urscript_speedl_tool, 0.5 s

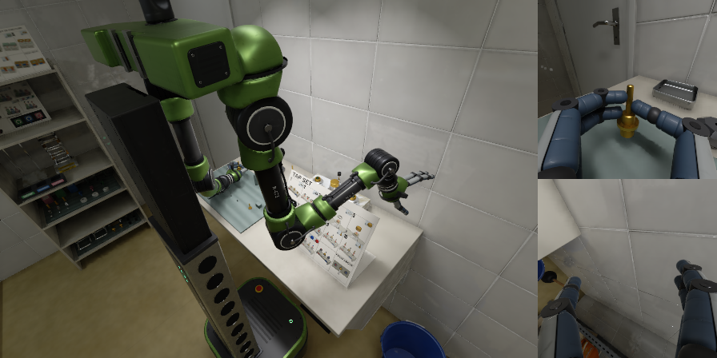R 431 644 663, 82 50 26, 43 -86 28, 126, tips 0 -75 146, 12 74 147, -12 74 147. L -287 859 1270, 12 7 99, 99 8 -13, 6, tips 0 13 129, 12 -8 130, -12 -12 130. Base. Camera 939, -7 61 79, 99 12 0

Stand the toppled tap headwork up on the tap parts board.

speedl(in_tool([0.000, 0.000, 0.000, 0.00, 0.00, 0.00]), a=5) # right
rq_move(0) # right
set_thumb([0.000, 0.000, 0.000]) # right
set_index([0.000, 0.000, 0.000]) # right
set_middle([0.000, 0.000, 0.000]) # right
speedl(in_tool([-0.045, 0.004, 0.004, 0.00, 0.00, 0.00]), a=5) # left
rq_move(255) # left
set_thumb([0.000, 0.000, 0.000]) # left
set_index([0.000, 0.000, 0.000]) # left
set_middle([0.000, 0.000, 0.000]) # left
set_base([0.000, 0.000, 0.000])
